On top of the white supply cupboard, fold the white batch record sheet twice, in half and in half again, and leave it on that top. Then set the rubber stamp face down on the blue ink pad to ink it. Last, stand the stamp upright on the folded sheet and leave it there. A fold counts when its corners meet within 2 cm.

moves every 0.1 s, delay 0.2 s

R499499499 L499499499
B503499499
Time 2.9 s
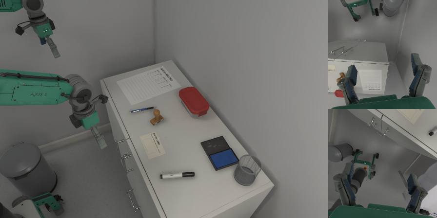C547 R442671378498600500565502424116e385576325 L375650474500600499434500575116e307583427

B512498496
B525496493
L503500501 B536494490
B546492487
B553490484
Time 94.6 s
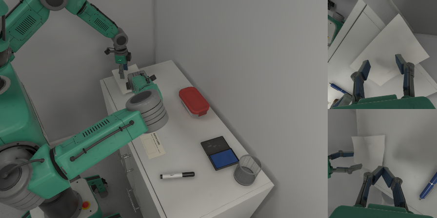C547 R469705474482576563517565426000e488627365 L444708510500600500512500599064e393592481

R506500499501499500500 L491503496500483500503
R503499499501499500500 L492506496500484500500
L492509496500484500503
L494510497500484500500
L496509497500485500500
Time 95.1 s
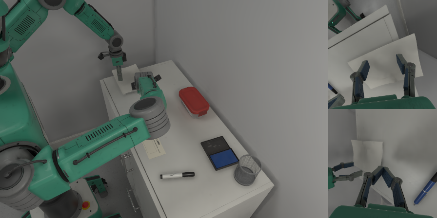C547 R474706475480575563518566427000e489632364 L438710507500600500478500598067e394590477

L498508497500491501500
L499508498500497501500
L500507499
L500507499
L500506499500500499500
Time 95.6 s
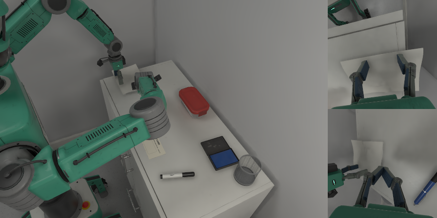C547 R474706475480575563518566427000e489632364 L437715506499600500458500591070e397593476

L500505499
L500503499
hold
hold
L499503499500500500497
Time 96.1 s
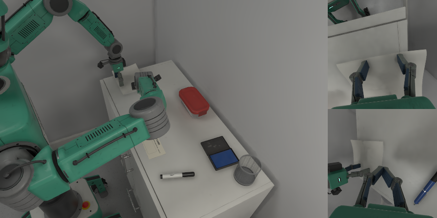C547 R474706475480575563518566427000e489632364 L437718506500600500458500591070e398595477

L499503499500500500508
R500499500
hold
R499499500 L499503498500500500490
hold
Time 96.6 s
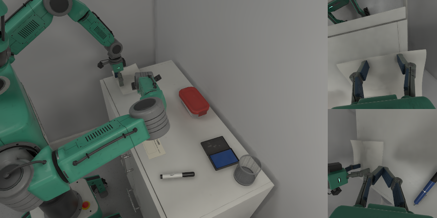C547 R474706475480575563518566427000e489632364 L437718506500600500458500591070e398595477

hold
L499504499499500501509
hold
hold
hold
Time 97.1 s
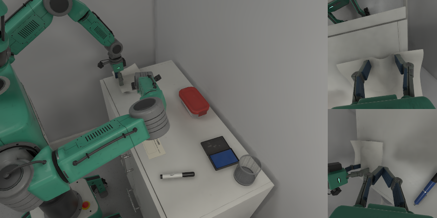C547 R474706475480575563518566427000e489632364 L437718506500600499458500591061e398595477

L499502498500501500515
L498500498
L498499498500500500500
hold
hold
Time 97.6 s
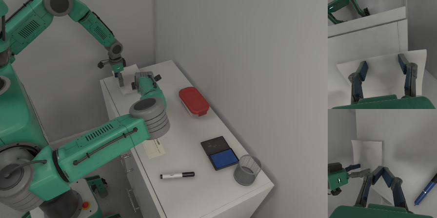C547 R474706475480575563518566427000e489632364 L437718506500600500458500591075e398595477

L499500499
L499500499500502500500
L499500498500504500500
L499501498500507500500
L499501497500510500500
L499501496500513500500
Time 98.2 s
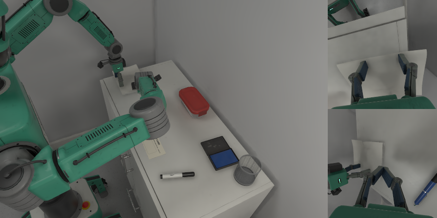C547 R474706475480575563518566427000e489632364 L437718506500600500462500592076e397595478

L499500496500515500500
L498500495500516500500
L498500495500518500500
L498500496500519500500
L499500496500519500500
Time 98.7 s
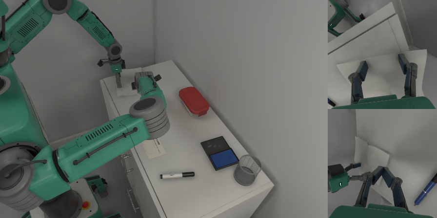C547 R474706475480575563518566427000e489632364 L436718505500600500487500599075e396594479

L499500495500519500500
L498500495500519500500
L498500496500518500500
L499501496500518501500
L499501495500519501500
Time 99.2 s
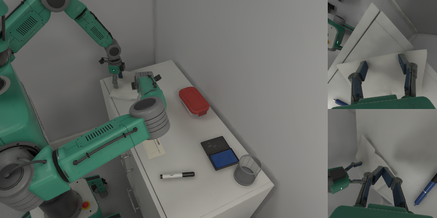C547 R474706475480575563518566427000e489632364 L436718504500600500522500598075e394594482

L499500495500519500500
L499500495500519500500
L498500495500519500500
L498500495500518500500
L499500496500518500500
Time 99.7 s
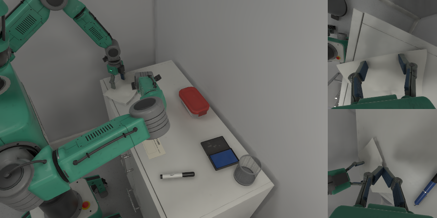C547 R474706475480575563518566427000e489632364 L436718503500600500554500584076e392594484

L499500496500519500500
L498500496500519500500
L498500496500518500500
L498500496500516500500
L498500496500513500500
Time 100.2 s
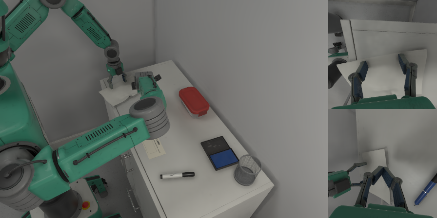C547 R474706475480575563518566427000e489632364 L437718501500600500579500561076e389594487

L499500496500511501500
L499500497500507501500
L499500498500503500500
hold
hold
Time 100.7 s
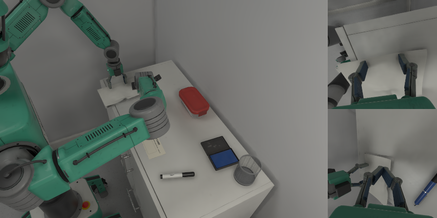C547 R474706475480575563518566427000e489632364 L437718501500600500590500544076e388595489

hold
R501501502500499500500 L499492498501501499509
R502503505500498500500 L499485497502502498517
R502503505501497500500 L500481497502502497500
R502501505501497500500 L499481495502501496519
R502502505500498500500 L498482491504501492500
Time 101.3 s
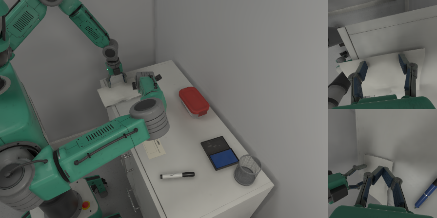C547 R474707477479576562519565427000e489635365 L437716500501600501590498543086e387592488

R501501504500498500500 L496485487505501489500
R500500501 L496490490503500492500e504486479
Le509495484
R501499499501500500500 Le509500489
R500499499 L500499499
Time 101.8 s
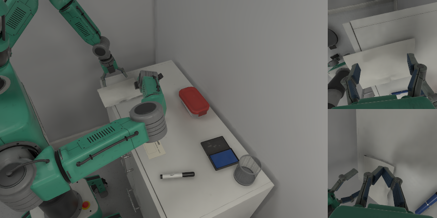C547 R475709480476575561522566428000e488640367 L435708496515599507590483541105e385582479

Le508501491
hold
R500498499 L498497495502500497511e506498488
R501500501500498500500 L491494487504500492500
R501500502500497500500 L485493480507500487500
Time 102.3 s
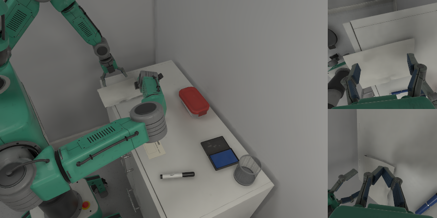C547 R475709480476575562522566429000e488640367 L435708496515599507590483541105e388581473

R501500502501498500500 L481499478508500485500
R501500501501498500500 L481505479508500484500
R501501500500497500500 L483507482507500483500
R500500500 L485509485507500484500
R499499500501499500500 L489513489507500485500
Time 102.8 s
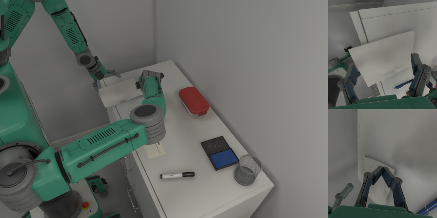C547 R476710482474575561525567430000e487644368 L428708487537591519583458538116e389577465

R499500499 L493515491507500485495e526537511
L495515493507500485500
R500500499 L496512494507500485480
R500500499 L496508495507500486500
L496505497507500486468
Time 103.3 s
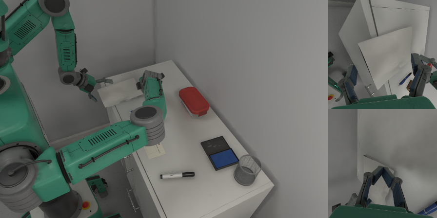C547 R477710482472574561526567431000e487645368 L422716481561573530567432530116e401592468

L497502498507500486500
L498500498506500488500
L499499499
L499499499501500498500
hold
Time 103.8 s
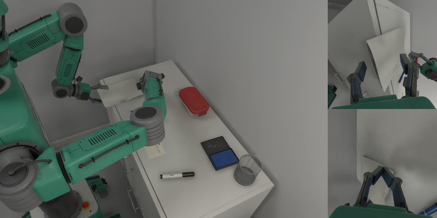C547 R477711482472574561526567431000e487646368 L420719480577552538548415521082e410614471

L500498499
hold
hold
R499498498
hold
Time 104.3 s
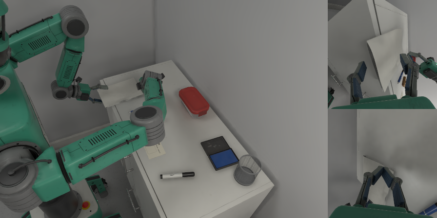C547 R477711482472574561526567431000e487646368 L420719480578550538546414520082e411615472

hold
R498502498 L500499500500500500477
R497506498 L501499500500500500460
R497507499e497511502 L501499500500500500460
R498506499 L500498499500500500460e498499504
R498507498 L500498499500500500465
R497508498 L500499499500500500466
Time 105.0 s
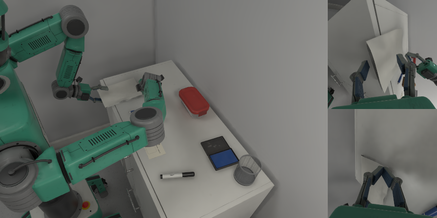C547 R476713482472574561527567431000e487648368 L421719480578550538546414520053e411615472

R498503499
R499503498 L499499499500500500488
R499503499
R499503499
R499503499
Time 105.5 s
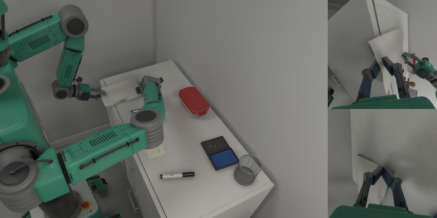C547 R475717482472574561526567431000e486650368 L421719480578550538546414520003e410614473

R499502498
R499503498
hold
hold
hold
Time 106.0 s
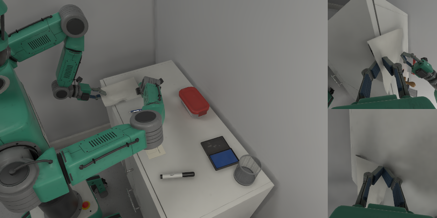C547 R475718482472574562526567431000e486651368 L421719480578550538546414520003e410614473

hold
hold
hold
hold
hold
